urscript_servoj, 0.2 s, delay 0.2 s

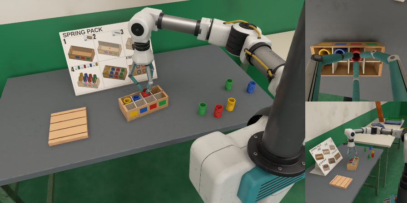R joints 94 19 -83 70 -94 96 -14, 627 -6 83, 0 0 -100, -44 -90 0, 18, tips 0 -15 198, 14 9 199, -13 7 199. Torso joints 281. Base. Camera -116 255 713, 69 -27 -67, -39 -92 -3
servoj([1.6375, 0.3324, -1.4431, 1.2142, -1.6401, 1.6740, -0.2418])
rq_move(228)
set_thumb([0.000, -0.015, 0.198])
set_index([0.014, 0.009, 0.199])
set_middle([-0.013, 0.007, 0.199])
set_torso([0.281])
set_base([0.000, 0.000, 0.0000])

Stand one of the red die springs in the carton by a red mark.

servoj([1.6161, 0.3344, -1.4519, 1.2155, -1.6531, 1.6509, -0.2430])
rq_move(250)
set_thumb([0.000, -0.005, 0.195])
set_index([0.002, 0.001, 0.194])
set_middle([0.001, 0.000, 0.193])
set_base([0.000, 0.000, -0.0002])
